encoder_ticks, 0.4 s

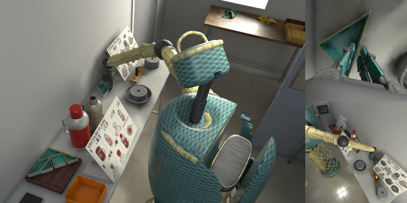R joints 92 39 45 59 -62 -55 -95, 894 -482 34, 0 1 -100, -96 -27 0, 18. Torso joints 839. Base. Camera -134 685 1388, 35 -64 -69, -83 -55 9
3098,2489,2561,2722,1341,1424,964,18,839,0,0,2048

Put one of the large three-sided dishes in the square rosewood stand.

3097,2486,2559,2719,1339,1423,966,0,840,0,0,2048
